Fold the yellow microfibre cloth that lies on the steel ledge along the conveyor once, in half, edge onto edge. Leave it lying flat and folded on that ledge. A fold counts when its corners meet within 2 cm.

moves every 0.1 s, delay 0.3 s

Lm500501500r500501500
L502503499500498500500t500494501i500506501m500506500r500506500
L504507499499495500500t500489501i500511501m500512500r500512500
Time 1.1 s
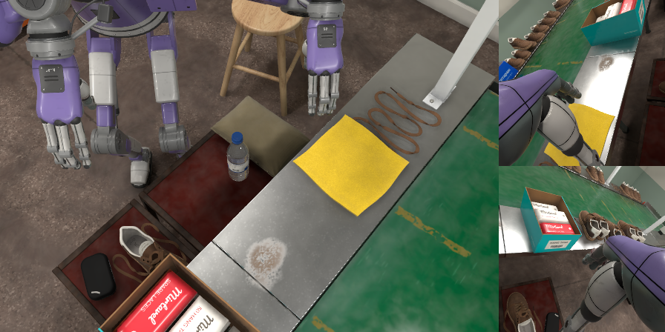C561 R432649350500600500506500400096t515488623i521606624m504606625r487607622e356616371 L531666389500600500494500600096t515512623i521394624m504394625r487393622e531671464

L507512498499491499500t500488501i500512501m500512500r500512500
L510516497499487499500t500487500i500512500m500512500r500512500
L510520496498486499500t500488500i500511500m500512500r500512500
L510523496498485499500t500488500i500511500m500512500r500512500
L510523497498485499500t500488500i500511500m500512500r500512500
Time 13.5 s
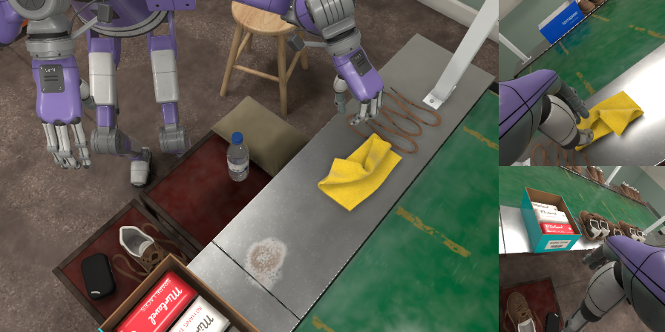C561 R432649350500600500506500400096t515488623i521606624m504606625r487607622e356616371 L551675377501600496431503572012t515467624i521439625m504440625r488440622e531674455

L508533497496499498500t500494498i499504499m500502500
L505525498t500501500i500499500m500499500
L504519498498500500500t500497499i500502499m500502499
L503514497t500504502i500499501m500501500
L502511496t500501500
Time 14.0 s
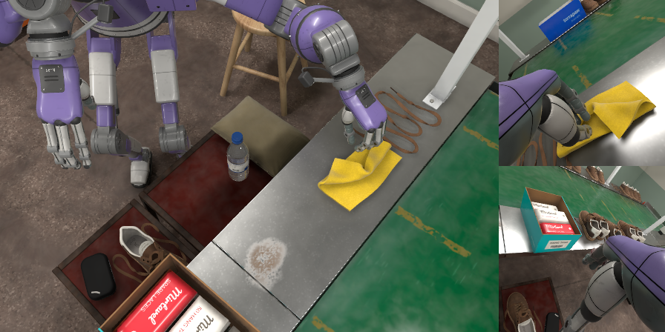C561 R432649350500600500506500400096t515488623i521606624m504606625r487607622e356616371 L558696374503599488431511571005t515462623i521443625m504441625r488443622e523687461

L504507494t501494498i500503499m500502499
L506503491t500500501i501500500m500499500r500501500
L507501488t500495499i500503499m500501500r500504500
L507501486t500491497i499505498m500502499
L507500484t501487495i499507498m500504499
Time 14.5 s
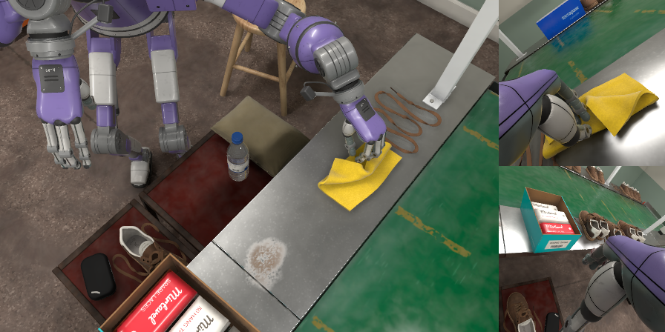C561 R432649351500600500506500400096t515488623i521606624m504606625r487607622e356616371 L560703372503599486431512571003t516461623i521443625m504443625r488443622e521690461

L506500484t501492497r500502499
L505500485t501495498i500505499
L503500486t500508503i500498501m500497502r500495500
L501500492
hold
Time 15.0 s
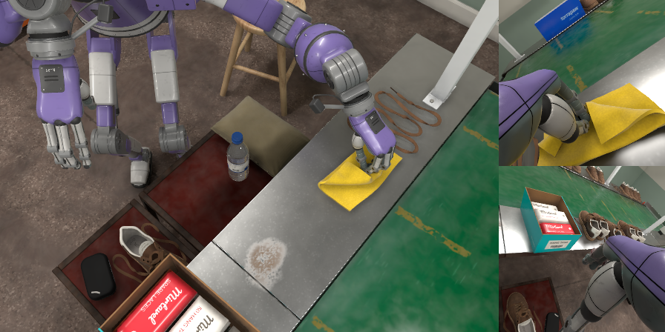C561 R432649350500600500506500400096t515488623i521606624m504606625r487607622e356616371 L564704364503599486431512571000t515455622i521446624m504446624r488447622e524687455

hold
L500500500
Lt500501500
hold
Lt500501500i500499500m500499500
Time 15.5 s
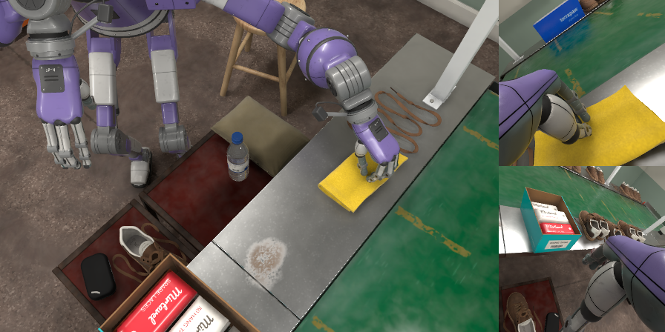C561 R432649351500600500506500400096t515488623i521606624m504606625r487607622e356616371 L565704361503599486431512571004t515462624i521444625m504443626r488442622e525685452

L500495500501500500500t500507500i500493500m500493500r500494500
L500488500t500511500i500488500m500489500r500490500
L500480500502500501500t500510500m500490500r500490500
L500473500503500501500
L496465503504500501500
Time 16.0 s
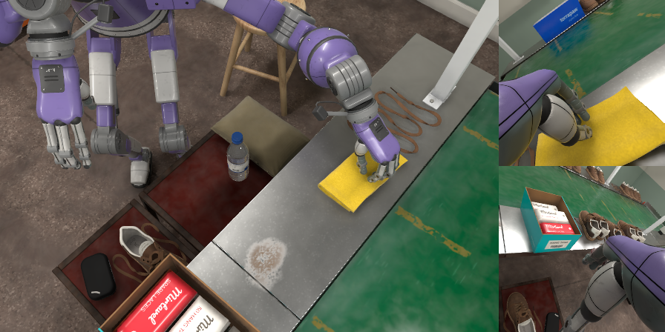C561 R432649350500600500506500400096t515488623i521606624m504606625r487607622e356616371 L565702361503599487431512571012t515467624i521440625m504439625r488439622e525685451

L491458509504500501500
L485458516504500501500
L480461521504500501500
L476467525504500501500
L474474527504500501500e503493506
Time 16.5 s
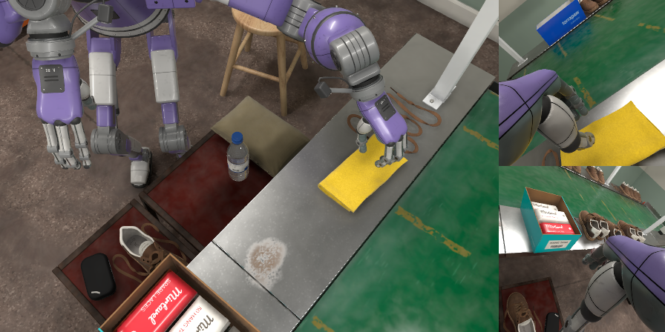C561 R432649350500600500506500400096t515488623i521606624m504606625r487607622e356616371 L562684363502600493430506571028t515474624i521432625m504431626r488431622e530676448

L477482525504500501500e504492510
L482489519e504491511
L489495511e502494508
hold
L500500501501500501500
